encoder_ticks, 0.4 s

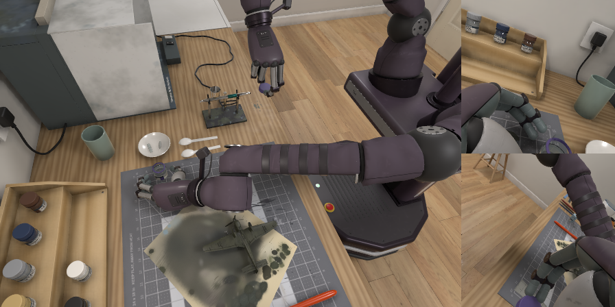R joints 8 30 31 88 2 63 -76, 575 -76 170, 0 0 -100, -9 100 0, 27, tips 15 20 139, 24 62 140, 6 63 140, -9 37 58, -23 36 52. L joints 14 74 39 52 -30 11 34, 897 45 30, 21 -81 -55, -97 -26 0, 56, tips 15 -7 140, 23 -78 140, 6 -77 141, -9 -32 70, -22 -32 63. Torso joints 405. Camera 827 453 634, -17 -57 -80, -97 26 2
2141,2394,2403,3045,2070,2764,1180,27,15,20,139,24,62,140,6,63,140,-9,37,58,-23,36,52,2205,2892,2493,2641,1710,2171,2434,56,15,-7,140,23,-78,140,6,-77,141,-9,-32,70,-22,-32,63,405

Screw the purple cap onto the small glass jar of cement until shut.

2141,2393,2403,3044,2070,2764,1180,12,15,30,137,23,56,139,6,57,138,-9,37,58,-23,36,52,2193,2904,2486,2627,1709,2167,2439,56,15,-6,140,23,-78,140,6,-78,141,-9,-32,71,-22,-32,63,405
